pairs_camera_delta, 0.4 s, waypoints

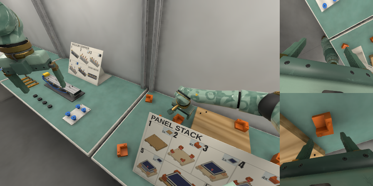R 257 126 701, 23 57 79, -68 -48 55, 76. L -345 -23 412, 0 75 67, 96 -18 20, 110. Base. Camera 618, 0 -75 -66

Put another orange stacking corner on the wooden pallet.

R: position x=-3 y=+15 z=+5 rotation rx=-0.1 ry=+0.3 rz=+0.6 | L: position x=+0 y=+0 z=+0 | base forward=+0 left=+0 turn_left=+0.0
